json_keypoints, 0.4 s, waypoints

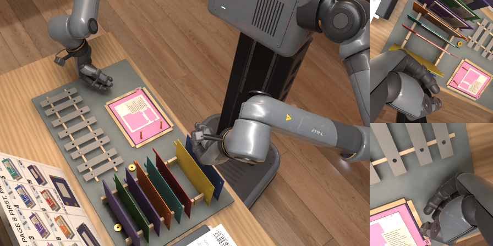R 375 -303 59, -28 81 -52, 4 -53 -84, 13, tips 16 32 124, 25 62 125, 6 62 124, -14 62 121. L 432 85 257, -50 -79 -36, -34 -20 92, 5, tips 17 -36 124, 24 -58 124, 6 -58 124, -14 -58 121. Camera 903 357 1091, -47 -31 -83, -63 77 6
{"right": {"points": [407.8, -400.1, 122.2, 373.9, -294.5, 73.4, 375.1, -312.1, 45.5], "thumb": [16.4, 32.4, 123.7], "index": [24.9, 61.9, 124.6], "middle": [5.6, 61.9, 124.4], "ring": [-13.9, 61.8, 120.5]}, "left": {"points": [491.3, 179.6, 300.1, 427.5, 82.1, 268.9, 436.1, 87.3, 245.5], "thumb": [16.7, -35.8, 123.6], "index": [24.5, -57.6, 124.3], "middle": [5.6, -57.9, 124.5], "ring": [-13.5, -57.9, 121.3]}}

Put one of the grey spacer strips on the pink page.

{"right": {"points": [447.5, -401.4, 146.6, 387.1, -313.9, 88.6, 400.9, -327.8, 62.3], "thumb": [16.5, 31.6, 123.3], "index": [25.3, 61.9, 125.1], "middle": [5.6, 61.7, 124.9], "ring": [-14.3, 61.8, 120.5]}, "left": {"points": [491.4, 179.8, 300.1, 427.6, 82.2, 268.9, 436.2, 87.4, 245.5], "thumb": [17.3, -36.4, 123.2], "index": [24.3, -57.0, 124.5], "middle": [5.6, -58.0, 124.5], "ring": [-13.9, -57.8, 121.3]}}
